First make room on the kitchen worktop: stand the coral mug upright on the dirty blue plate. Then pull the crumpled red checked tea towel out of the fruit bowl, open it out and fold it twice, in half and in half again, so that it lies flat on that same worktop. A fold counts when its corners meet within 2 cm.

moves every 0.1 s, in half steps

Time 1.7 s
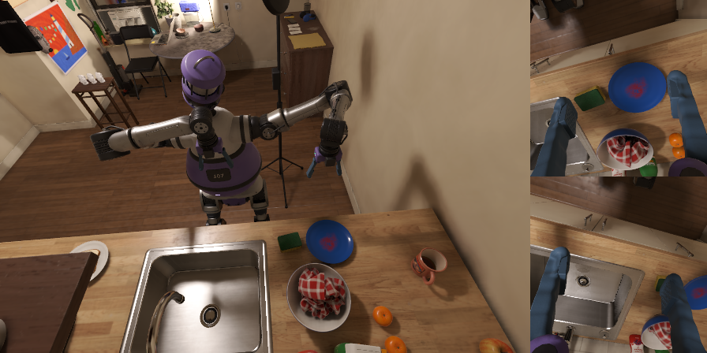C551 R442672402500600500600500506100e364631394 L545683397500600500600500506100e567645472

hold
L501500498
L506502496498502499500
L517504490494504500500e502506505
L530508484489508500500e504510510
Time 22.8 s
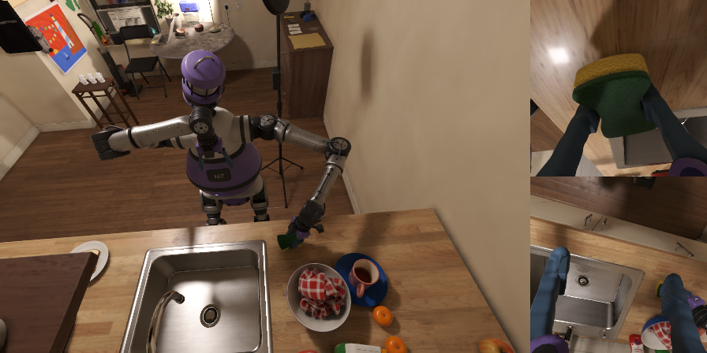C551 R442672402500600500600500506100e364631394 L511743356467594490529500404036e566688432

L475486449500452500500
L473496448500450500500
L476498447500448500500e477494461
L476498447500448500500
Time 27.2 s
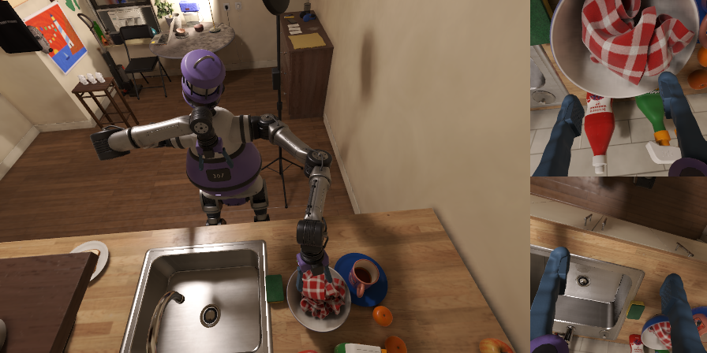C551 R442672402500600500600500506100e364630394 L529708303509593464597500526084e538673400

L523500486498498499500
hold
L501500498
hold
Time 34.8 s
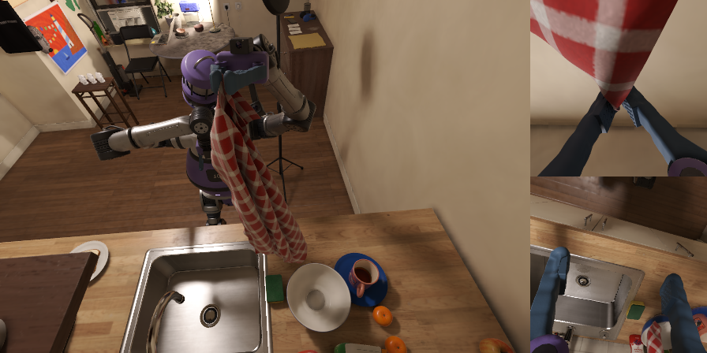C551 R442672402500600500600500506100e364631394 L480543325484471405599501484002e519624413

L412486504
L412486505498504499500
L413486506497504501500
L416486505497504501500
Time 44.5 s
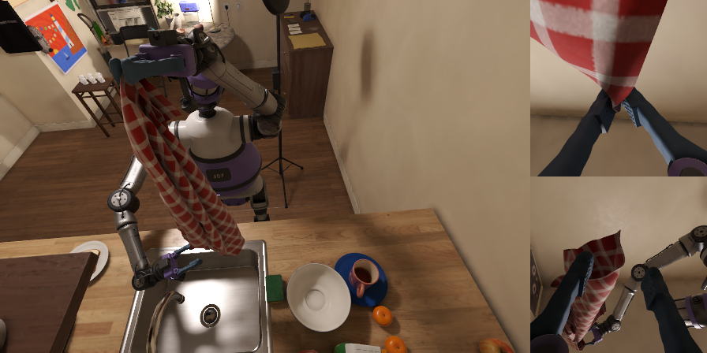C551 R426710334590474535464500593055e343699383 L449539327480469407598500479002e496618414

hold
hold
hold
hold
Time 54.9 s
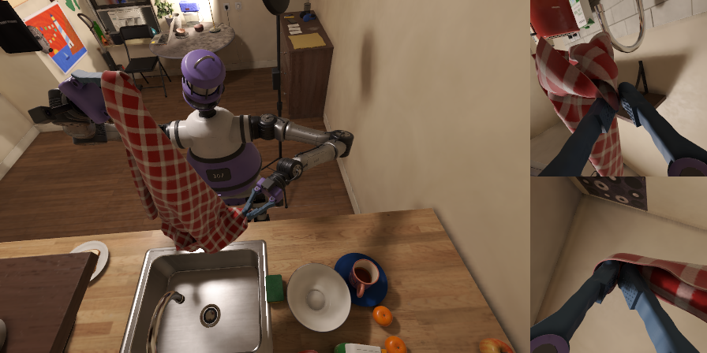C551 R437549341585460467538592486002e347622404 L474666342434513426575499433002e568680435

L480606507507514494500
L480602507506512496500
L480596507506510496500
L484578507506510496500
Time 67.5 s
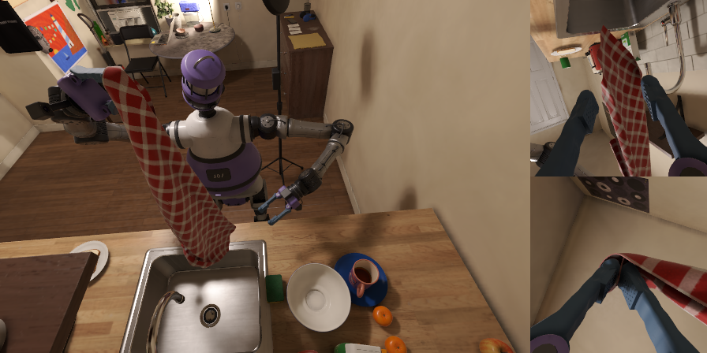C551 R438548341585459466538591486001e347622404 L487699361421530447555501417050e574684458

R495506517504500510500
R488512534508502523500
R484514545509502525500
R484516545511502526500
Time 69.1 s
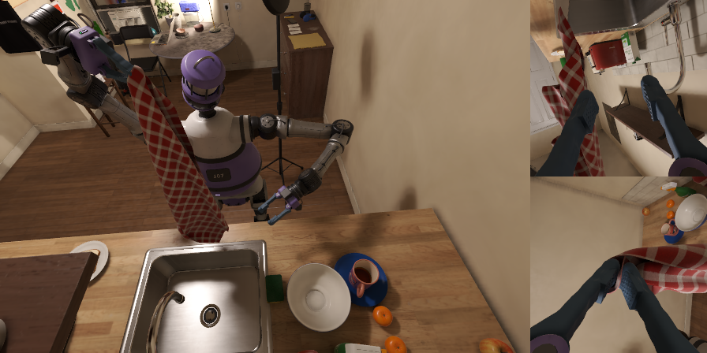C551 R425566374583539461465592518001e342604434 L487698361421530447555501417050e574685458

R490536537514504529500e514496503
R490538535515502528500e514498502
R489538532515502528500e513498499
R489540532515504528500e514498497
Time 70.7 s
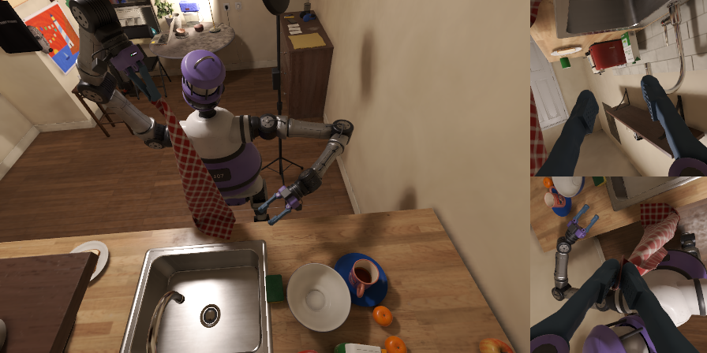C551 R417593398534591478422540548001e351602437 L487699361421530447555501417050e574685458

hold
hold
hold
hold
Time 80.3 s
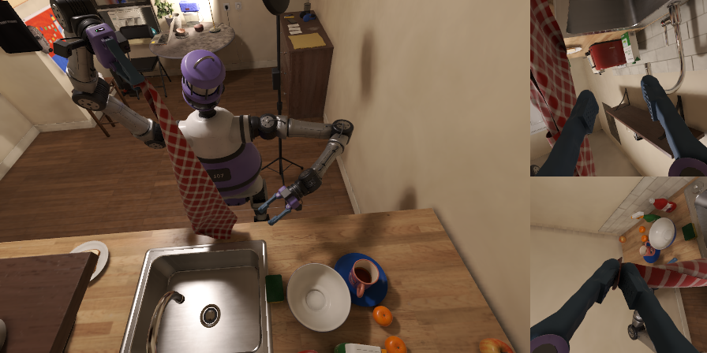C551 R426567372565545439466589529001e347605431 L487699361421531447555501417050e574685458

R512468460480510479500
R512468460480510481500
R515472458480512481500
R517474457480512481500
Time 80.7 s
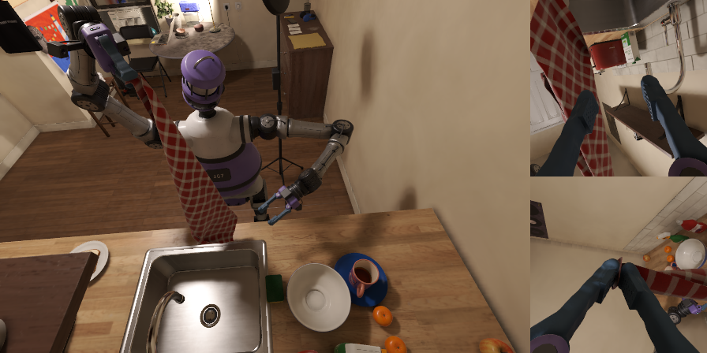C551 R429560362565525428481597517001e346605430 L487699361421530447555501417050e574685458

R517476457479512483500
R515478457479514483500
R513480456479514483500
R515480457478514485500
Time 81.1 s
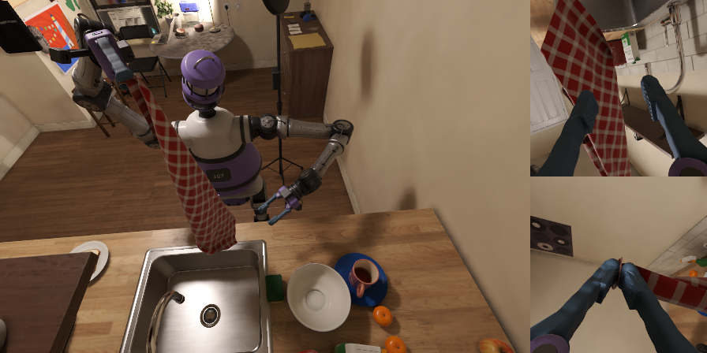C551 R433556353559506420495600503001e348605430 L487699361421531447555501417050e574685458

R515480457478514485500
R515482458478514485500
R515482458480514485500e530498495
R514482460480514485500e534502486
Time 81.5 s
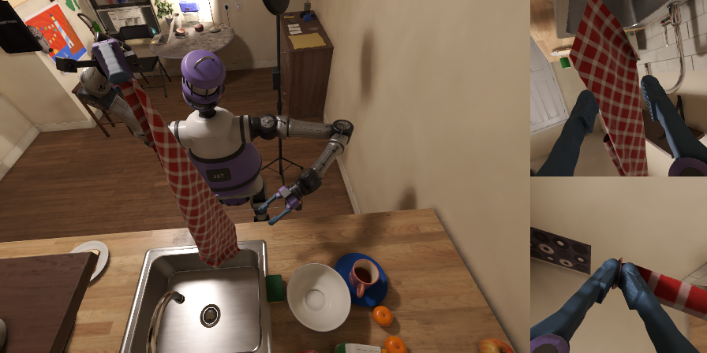C551 R436552343550487414505599488001e355604429 L487698361421530447555500417050e574685458

R514484460480514485500e535504484
R512486466483512489500e533506483
R507490481490506492500
R500496494495502496500
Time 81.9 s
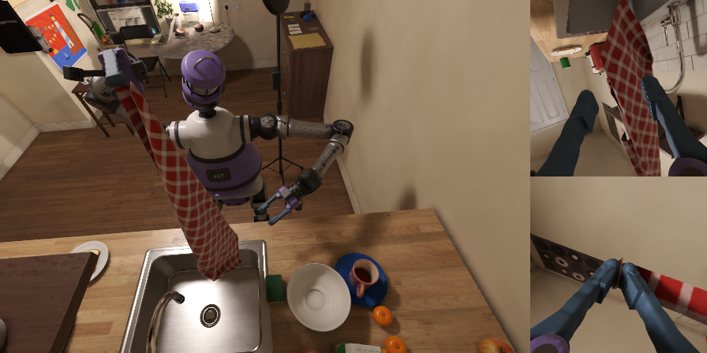C551 R439549336542473413512596476001e361605426 L488699361421531447555501417050e574685458

hold
hold
R500498500
hold
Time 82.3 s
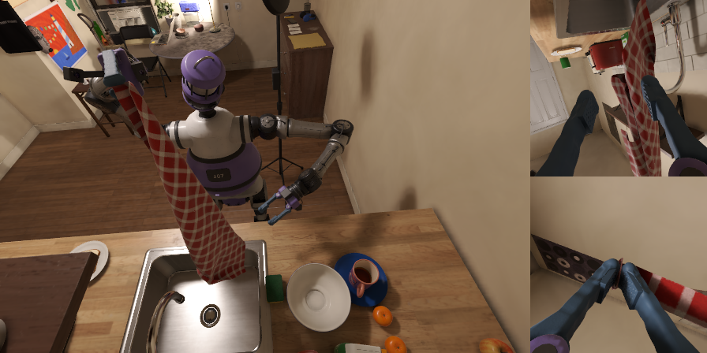C551 R438549336541472413512596475001e361605426 L487699361421530447555501417050e574685458

hold
hold
hold
hold
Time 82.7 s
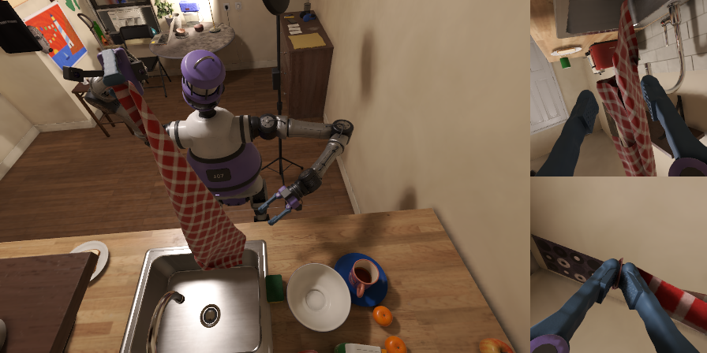C551 R438549336541472413512596475001e361605426 L487699361421530447555501417050e574685458

hold
hold
R500500500
hold
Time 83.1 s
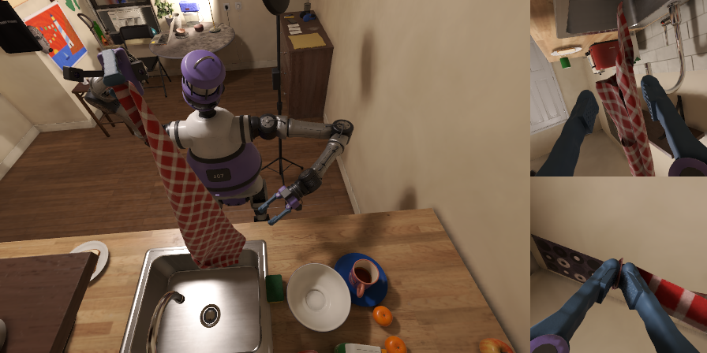C551 R438549336541472413512596475001e361605426 L487699361421530447555501417050e574685458

hold
hold
hold
hold
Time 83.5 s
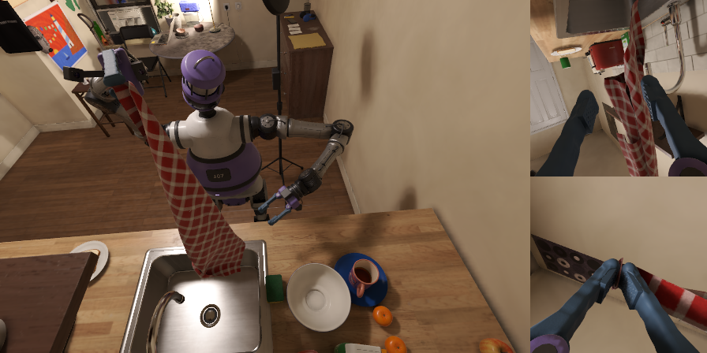C551 R438549336541472413512596475001e361605426 L487699361421530447555501417050e574685458

hold
hold
hold
hold
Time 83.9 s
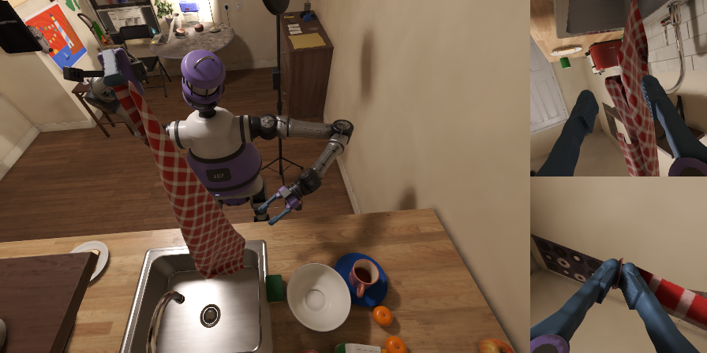C551 R438549336541472413512596475001e361605426 L487699361421530447555501417050e574685458

hold
hold
hold
hold
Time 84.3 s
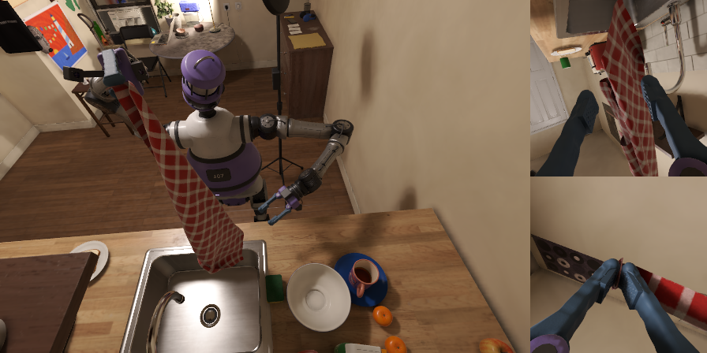C551 R438549336541472413512596475001e361605426 L487699361421530447555501417050e574685458

hold
hold
hold
hold
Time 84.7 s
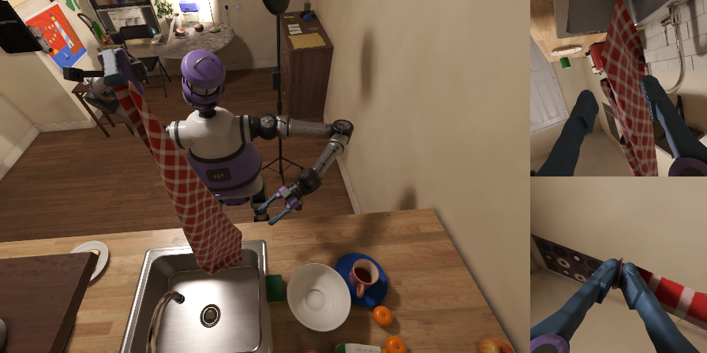C551 R438549336541472413512596475001e361605426 L487699361421530447555501417050e574685458

hold
hold
hold
hold
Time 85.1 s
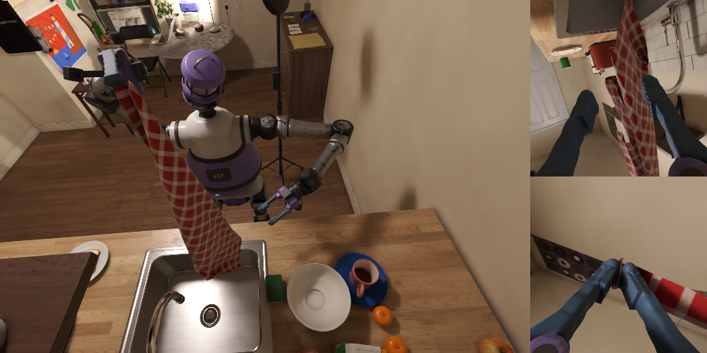C551 R438549336541472413512596475001e361605426 L487699361421530447555501417050e574685458

hold
hold
hold
hold
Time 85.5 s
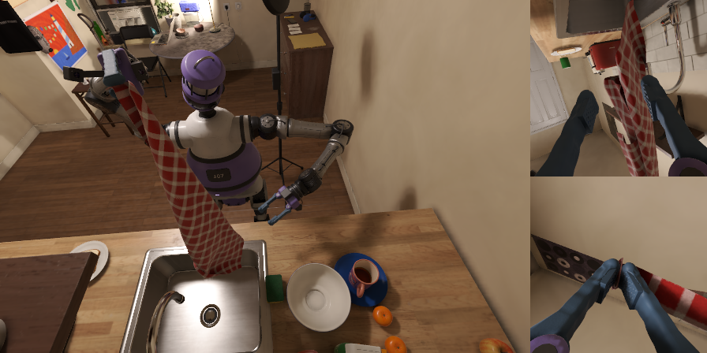C551 R438549336541472413512596475001e361605426 L487699361421530447555501417050e574685458

hold
hold
hold
hold
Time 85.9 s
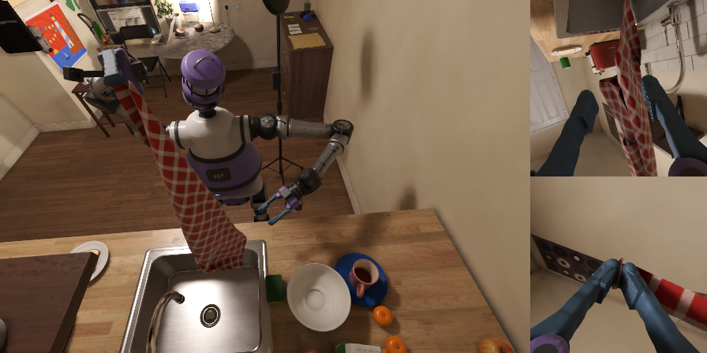C551 R438549336541472413512596475001e361605426 L487699361421530447555501417050e574685458

hold
hold
hold
hold
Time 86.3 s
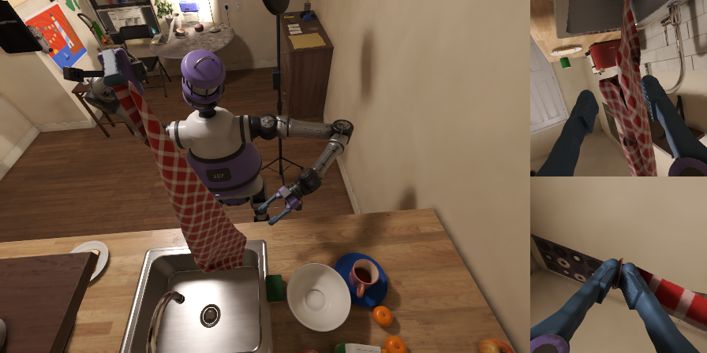C551 R438549336541472413512596475001e361605426 L487699361421530447555501417050e574685458

hold
hold
hold
hold
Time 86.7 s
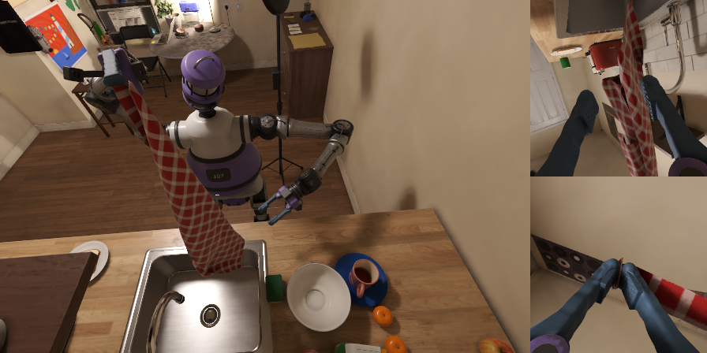C551 R438549336541472413512596475001e361605426 L487699361421530447555501417050e574685458

hold
hold
hold
hold
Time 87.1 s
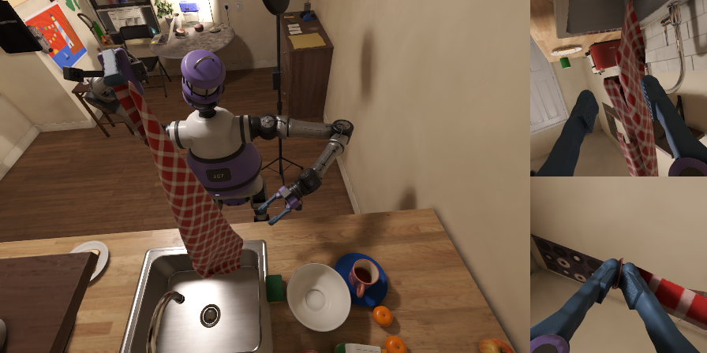C551 R438549336541472413512596475001e361605426 L487699361421530447555501417050e574685458

hold
hold
hold
hold
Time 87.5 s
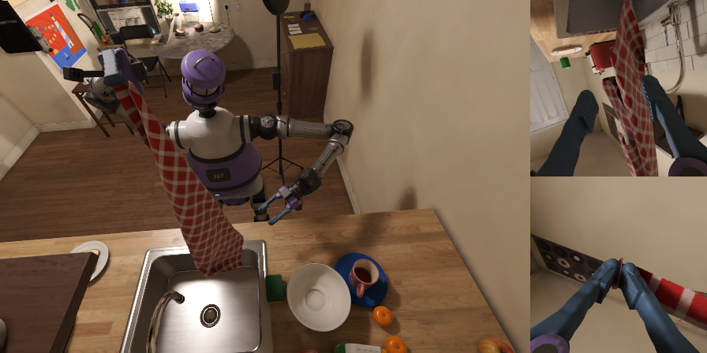C551 R438549336541472413512596475001e361605426 L487699361421530447555501417050e574685458

hold
hold
hold
hold
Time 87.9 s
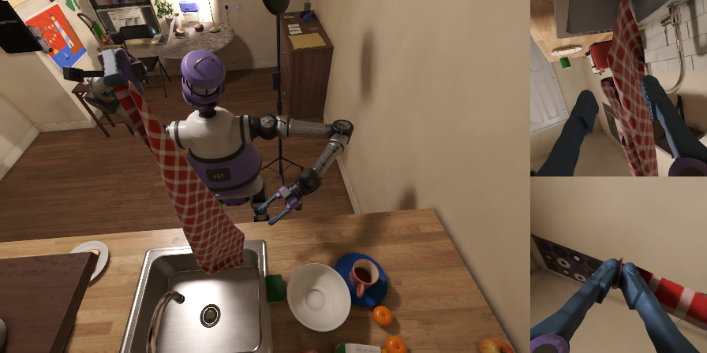C551 R438549336541472413512596475001e361605426 L487699361421530447555501417050e574685458

hold
hold
hold
hold
hold
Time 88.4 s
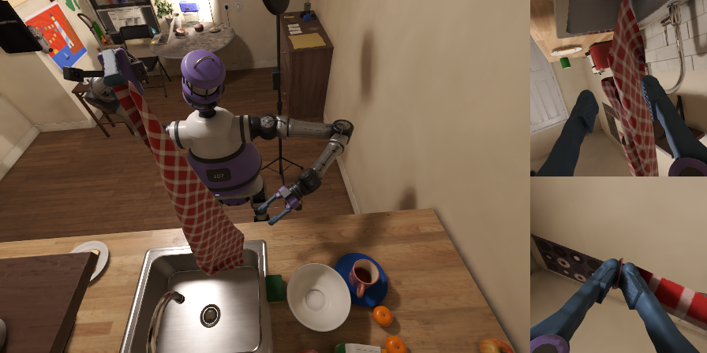C551 R438549336541472413512596475001e361605426 L487699361421530447555501417050e574685458

hold
hold
hold
hold
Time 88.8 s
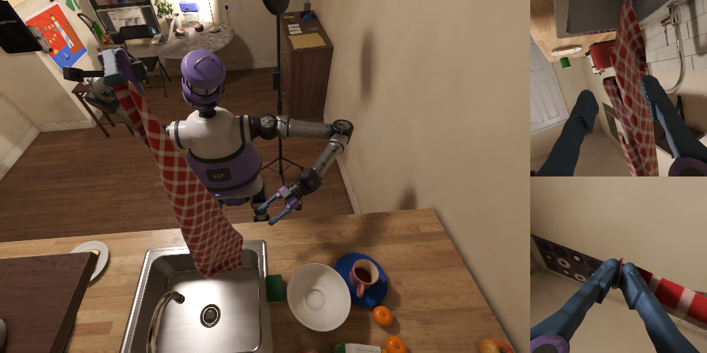C551 R438549336541472413512596475001e361605426 L487699361421530447555501417050e574685458

hold
hold
hold
hold
hold
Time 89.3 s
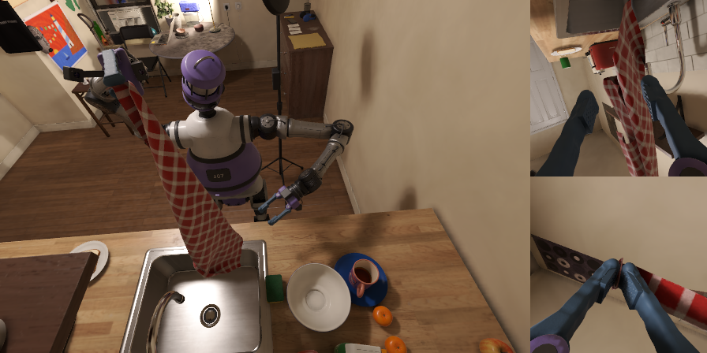C551 R438549336541472413512596475001e361605426 L487699361421530447555501417050e574685458

hold
hold
hold
hold
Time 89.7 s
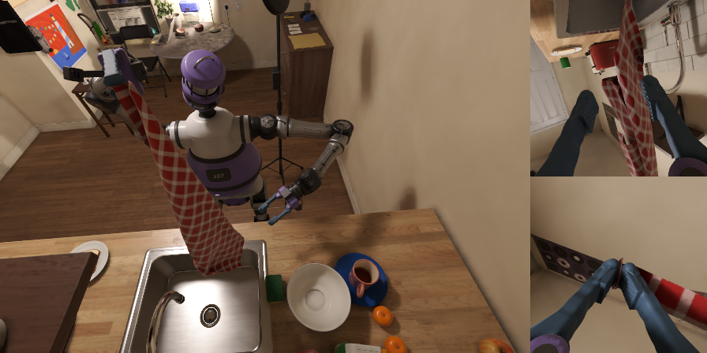C551 R438549336541472413512596475001e361605426 L487699361421530447555501417050e574685458

hold
hold
hold
hold
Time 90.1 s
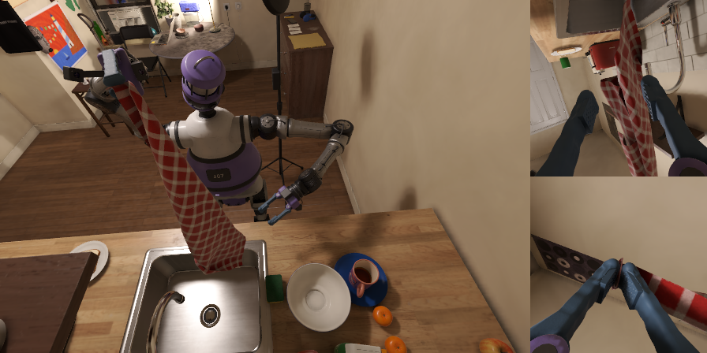C551 R438549336541472413512596475001e361605426 L487699361421530447555501417050e574685458

hold
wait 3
Le496514499
hold
Le499518502
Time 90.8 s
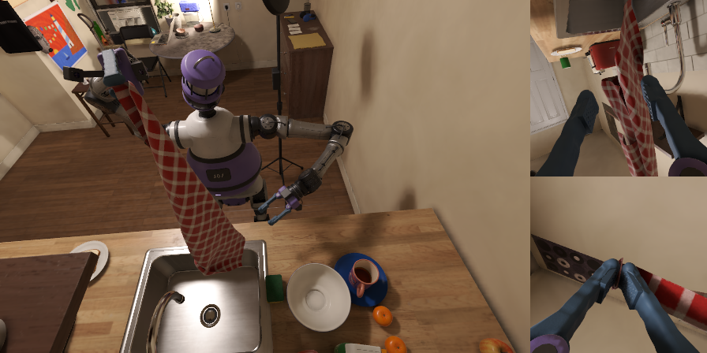C551 R439549336541472413512596475001e361605426 L487699361421531447555501417050e574687458

Le499522502
Le495524496
Le496524499
Le497528501
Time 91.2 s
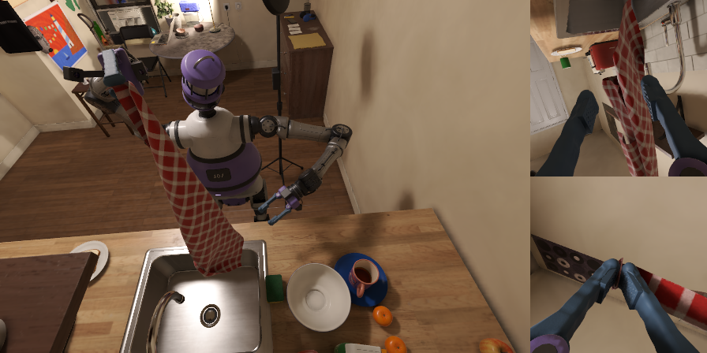C551 R439549336541472413512596475001e361605426 L487699361421531448555500417050e573692458

Le494532498
L500500500e493536497
Le490540494
Le486546492
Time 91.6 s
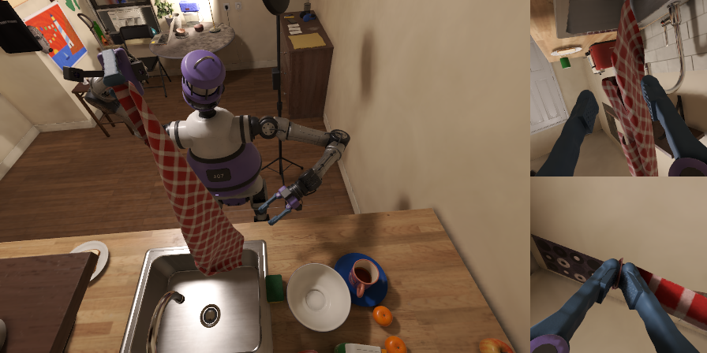C551 R438549336541472413512596475001e361605426 L487699361421531448555501417050e571699457

Le482552491
Le480558492
Le475562488
L494500500503496508512e475556492
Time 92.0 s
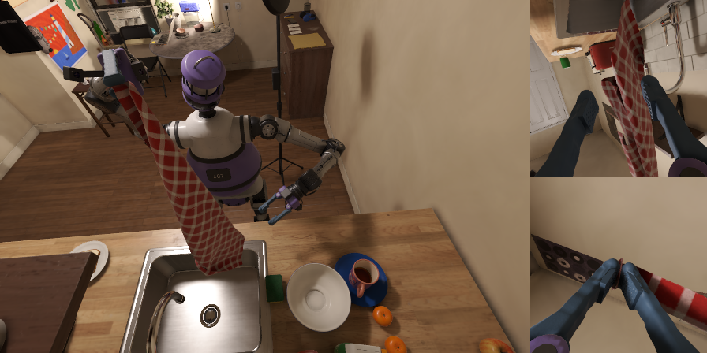C551 R438549336541472413512596475001e361605426 L487699361421530448555500417050e567712455

L480498501507490525500
L470496501511484537500
L467496502511482541500
L465496501513482544500
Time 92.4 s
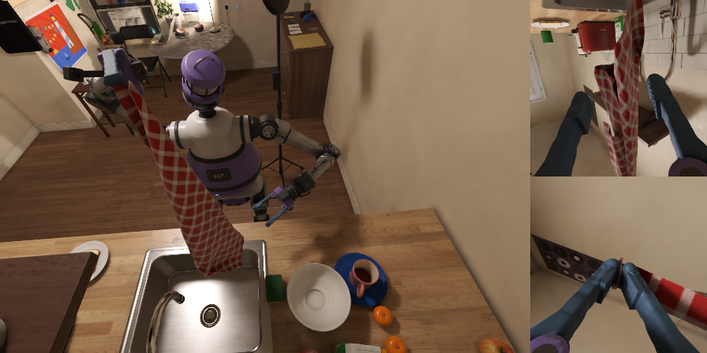C551 R438549336541472413512596475001e361605426 L482698361421515441561520424062e563720457

L466498499513482544500
L468498500513480544500
L467496502513482544500
L465496501512484546500
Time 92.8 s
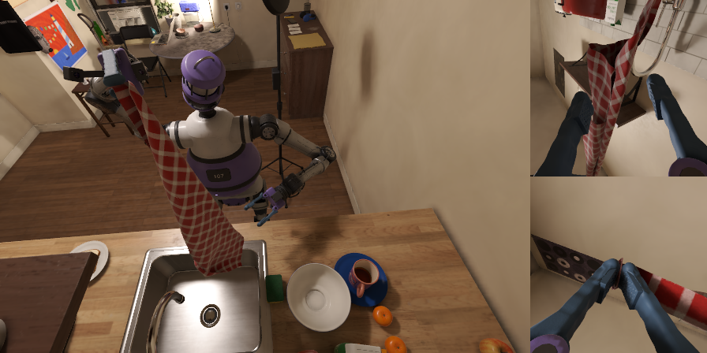C551 R438549336541472413512596475001e361605426 L475697361428496431560548436062e559727459

L466496499509484547500
L471496497508486549500
L472498495507488548500
L471498493503490546500
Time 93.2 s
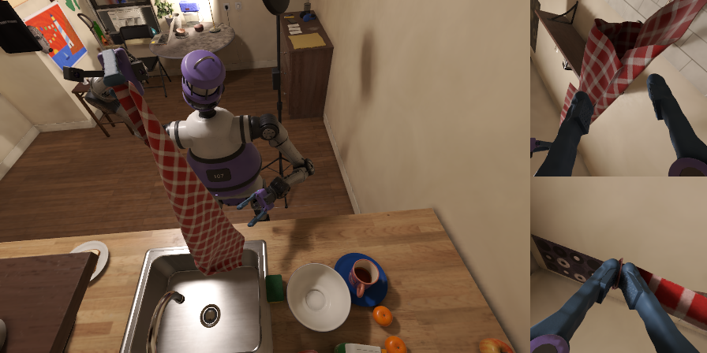C551 R439549336541472413512596475001e361605426 L468697360441477423544571445062e533752463

L470498490500494549500
L471500491497496551500
L473500491495498550500
L474500490494498547500
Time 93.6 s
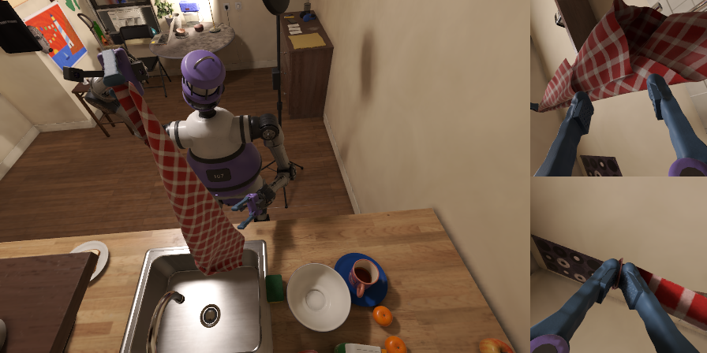C551 R438549336541472413512596475001e361605426 L461696358456456422516582445062e513760466

L472500489494498547500
L474500490494498547500
L478500491495498543500
L485500494496498531500
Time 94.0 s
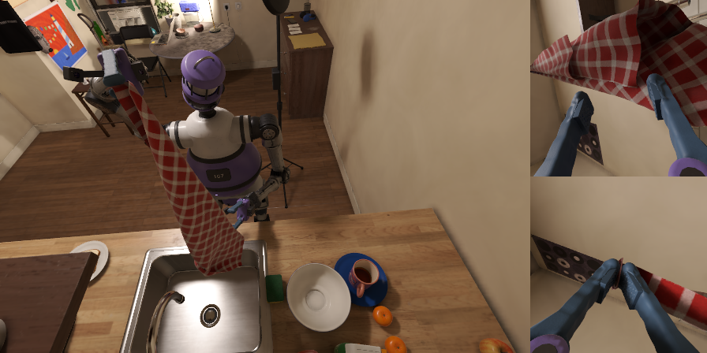C551 R438549336541472413512596475001e361605426 L456696356476440423489580441062e504762463

L493500497
L498500499
hold
hold
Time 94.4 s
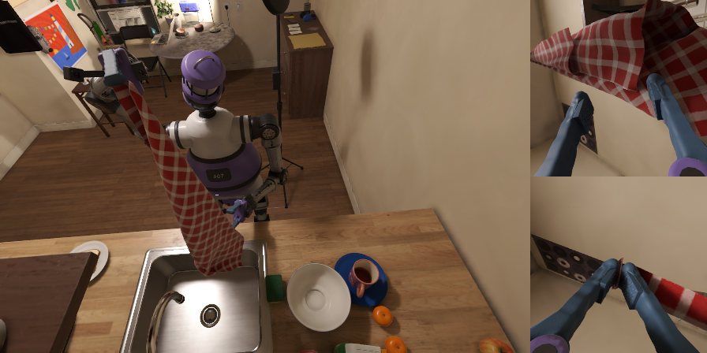C551 R439549336541472413512596475001e361605426 L455696356480438424484579440062e502762462

L497492486
L493484474
L492480467
L492480467
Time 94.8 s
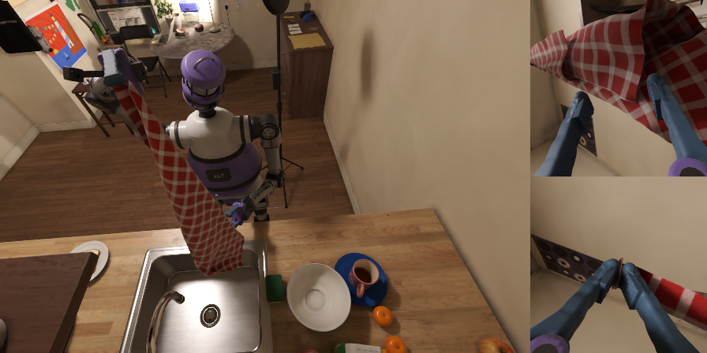C551 R438549336541472413512596475001e361605426 L453693350480438424484579440062e498762457

L491480468
L492484473
L495488485
hold
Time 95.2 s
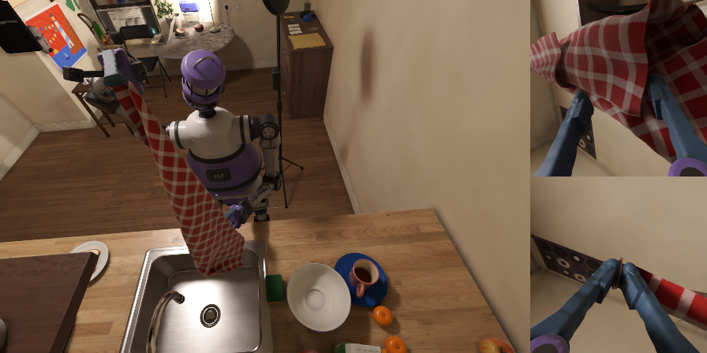C551 R438549336541472413512596475001e361605426 L452690345480438424484579440062e493761452

hold
hold
hold
hold
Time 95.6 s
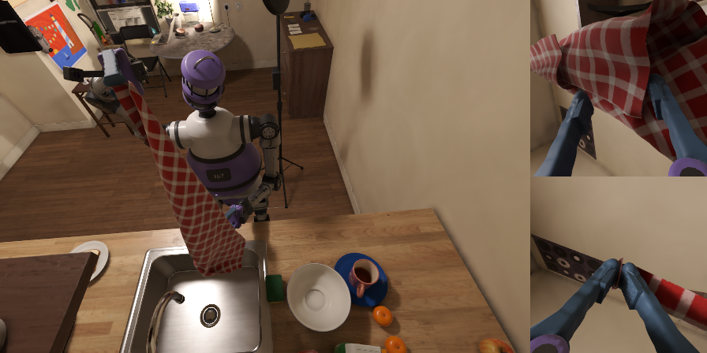C551 R438549336541472413512596475001e361605426 L452690345480438424484579440062e493761452

hold
hold
hold
L501500498
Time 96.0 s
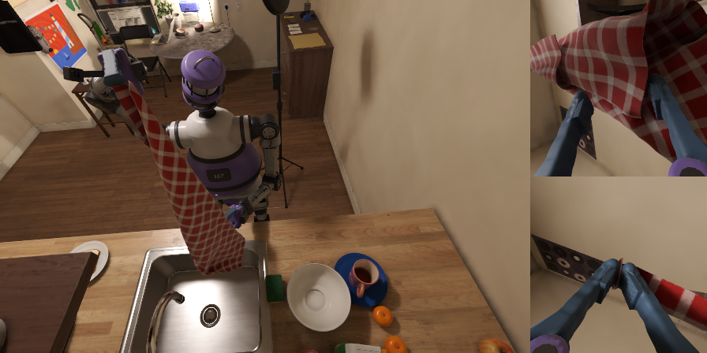C551 R438549336541472413512596475001e361605426 L452690345480438424484579440062e493761452

hold
L500500500
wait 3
L500500500499500502460
L500500500499500502460
